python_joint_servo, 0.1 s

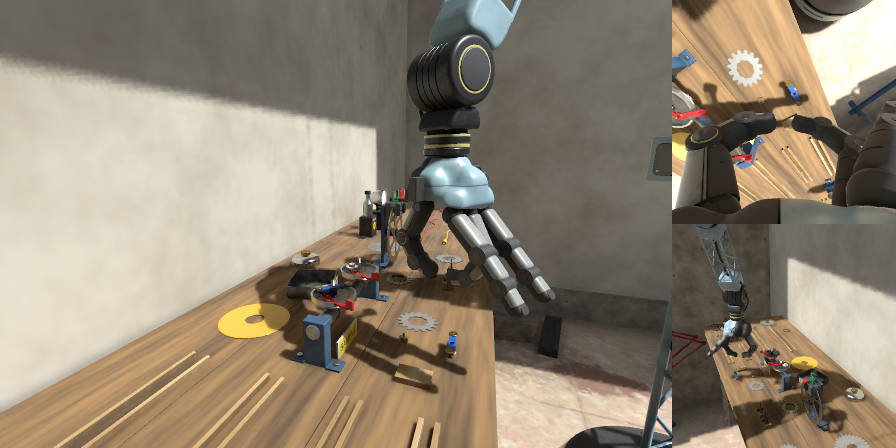R joints 19 39 16 116 -22 28 -97, 639 -57 119, 0 0 -100, -34 94 0, 18, tips 0 -21 158, 30 125 157, 0 20 160, -30 124 157. Torso joints 582. Camera 897 352 303, -23 -95 -21, -97 24 -3
arm.servo_j([0.332, 0.679, 0.284, 2.024, -0.376, 0.491, -1.693])
arm.gripper.move(0.018)
arm.move_thumb(0.000, -0.021, 0.158)
arm.move_index(0.030, 0.125, 0.157)
arm.move_middle(0.000, 0.020, 0.160)
arm.move_ring(-0.030, 0.124, 0.157)
torso.move(0.582)

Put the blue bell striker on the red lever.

arm.servo_j([0.370, 0.717, 0.357, 2.044, -0.515, 0.468, -1.927])
arm.move_thumb(0.000, -0.022, 0.158)
arm.move_index(0.030, 0.124, 0.158)
torso.move(0.581)
